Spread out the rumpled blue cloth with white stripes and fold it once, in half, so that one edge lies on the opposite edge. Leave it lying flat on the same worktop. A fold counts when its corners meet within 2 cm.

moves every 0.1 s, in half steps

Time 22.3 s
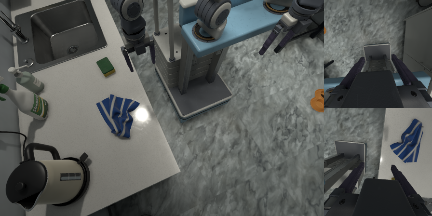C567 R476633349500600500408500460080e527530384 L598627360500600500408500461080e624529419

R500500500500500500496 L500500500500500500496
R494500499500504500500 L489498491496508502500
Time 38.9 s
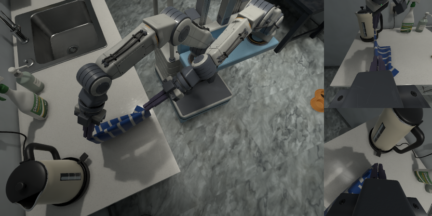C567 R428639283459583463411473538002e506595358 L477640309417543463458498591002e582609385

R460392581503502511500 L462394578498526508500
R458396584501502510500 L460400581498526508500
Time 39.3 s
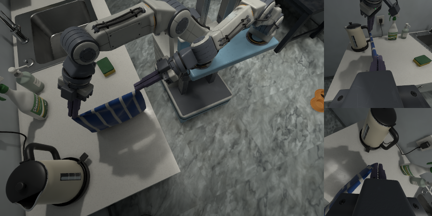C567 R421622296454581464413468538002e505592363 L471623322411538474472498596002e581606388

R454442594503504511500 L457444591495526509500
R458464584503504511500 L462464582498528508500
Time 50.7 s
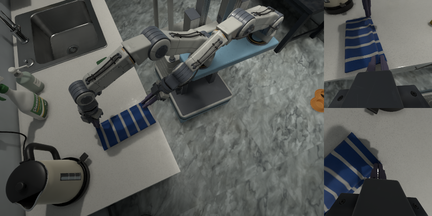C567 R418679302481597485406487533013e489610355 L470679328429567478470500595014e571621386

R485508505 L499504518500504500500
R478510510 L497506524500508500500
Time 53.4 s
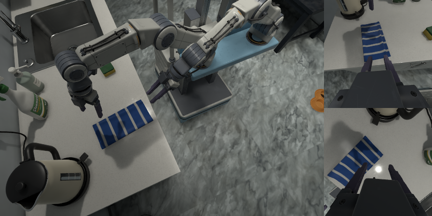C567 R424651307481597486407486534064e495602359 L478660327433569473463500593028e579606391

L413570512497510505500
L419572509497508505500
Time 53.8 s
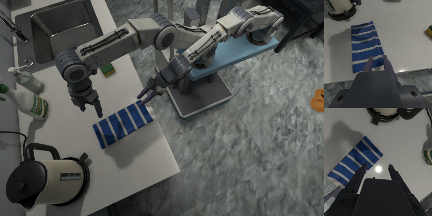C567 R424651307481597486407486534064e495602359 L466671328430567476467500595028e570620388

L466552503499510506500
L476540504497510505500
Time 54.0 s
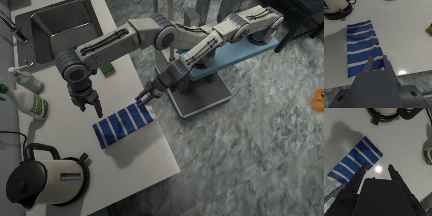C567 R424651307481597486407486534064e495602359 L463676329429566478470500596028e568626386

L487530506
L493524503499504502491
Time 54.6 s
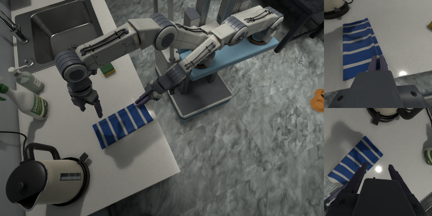C567 R424651307481597486407486534064e495602359 L462679329427565479472501596002e567629386

hold
L503500495
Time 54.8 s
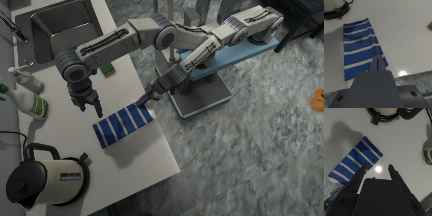C567 R424651307481597486407486534064e495602359 L462679328427565479473501596002e567629386

hold
hold
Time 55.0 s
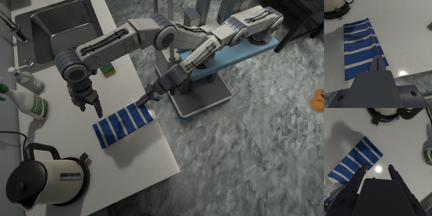C567 R424651307481597486407486534064e495602359 L462679328427565479473500596002e567629385

L501494498
L502488497
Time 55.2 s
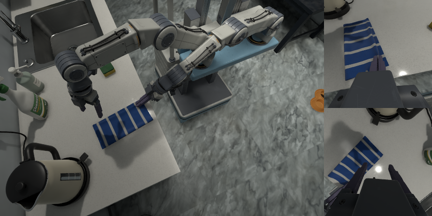C567 R424651307481597486407486534064e495602359 L462679328427565479473500596002e567629385

L502480497
L503476495
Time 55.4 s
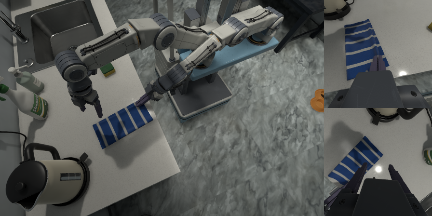C567 R424651307481597486407486534064e495602359 L463677328427565479473501596002e567629385

L502482497
L501490498
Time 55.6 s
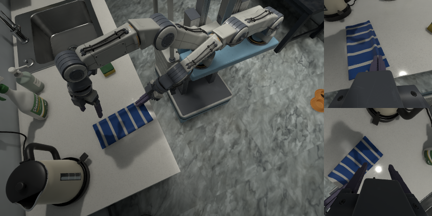C567 R424651307481597486407486534064e495602359 L463676327427565479473500596002e567629385

hold
hold
hold
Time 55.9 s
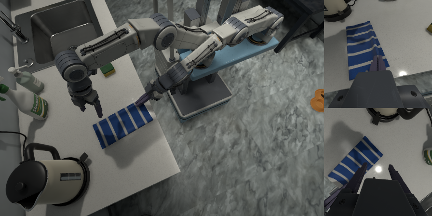C567 R424651307481597486407486534064e495602359 L463676327427565479473500596002e567629385

L498502503
L497504505
L495506509
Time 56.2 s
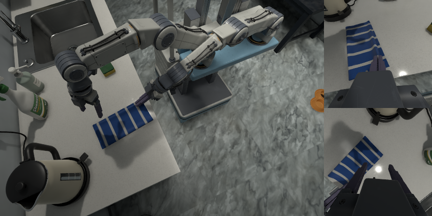C567 R424651307481597486407486534064e495602359 L462676328427565479473500596002e567629385

L495506509500500500522
L498504508
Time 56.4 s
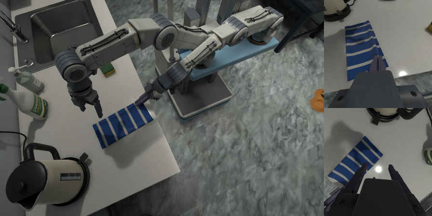C567 R424651307481597486407486534064e495602359 L462676328427565479473501596008e567629385

L499502506500500500532
L499496506
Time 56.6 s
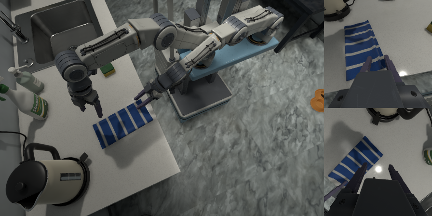C567 R424651307481597486407486534064e495602359 L462677329427565479473501596040e567628386

L501490505500500500505
L508474502
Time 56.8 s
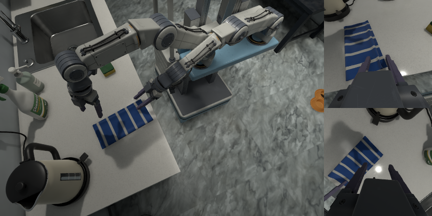C567 R424651307481597486407486534064e495602359 L462676329427565479473500596045e567628386

L516460500500500500505
L530442497
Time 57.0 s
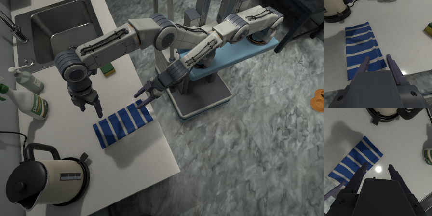C567 R424651307481597486407486534064e495602359 L463674329427565479472501596050e568626386

L544430497500500500504
L560422494
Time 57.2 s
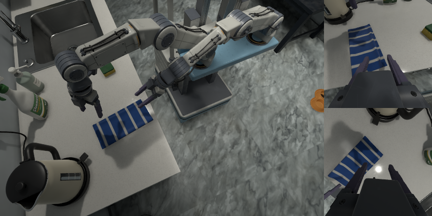C567 R424651307481597486407486534064e495602359 L466668329427565479472501596054e570621387

L574422494501502498505
L581430493
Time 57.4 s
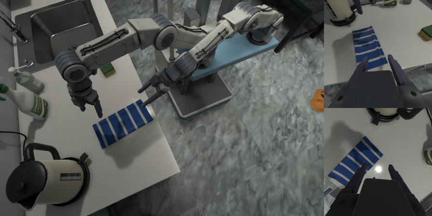C567 R424651307481597486407486534064e495602359 L471662328427565479473501596059e574614388

L584440493501502498505
L576452495
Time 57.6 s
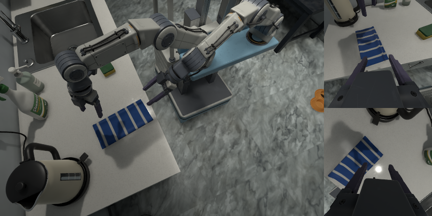C567 R424651307481597486407486534064e495602359 L478657328427566480473500596064e579607389

L563462496
L540476499
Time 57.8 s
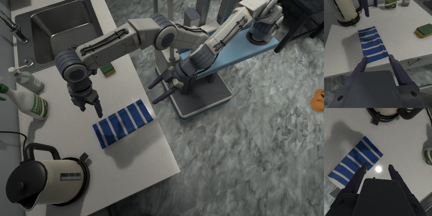C567 R424651307481597486407486534064e495602359 L483653327427566480473500596064e583603390

L522488499
hold
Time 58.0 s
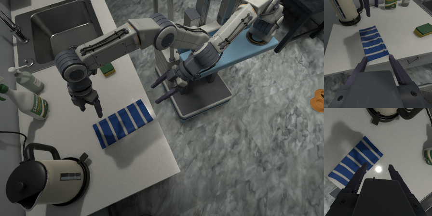C567 R424651307481597486407486534064e495602359 L486652327427566480473500596064e585601390

hold
hold
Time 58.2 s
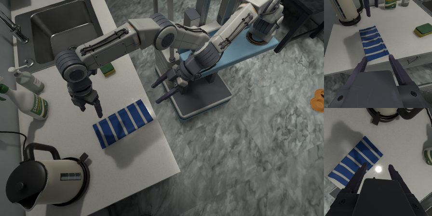C567 R424651307481597486407486534064e495602359 L486652327427566480474500596064e585601390

hold
L500500500
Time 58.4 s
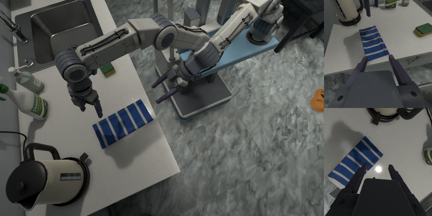C567 R424651307481597486407486534064e495602359 L486652327428566480473500596064e585601390

hold
hold
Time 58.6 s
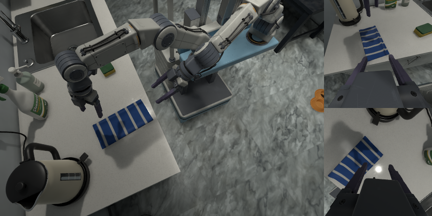C567 R424651307481597486407486534064e495602359 L486652327428566480473500596064e585601390

hold
hold
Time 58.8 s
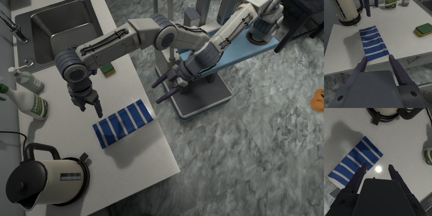C567 R424651307481597486407486534064e495602359 L486652327428566480473500596064e585601390

done
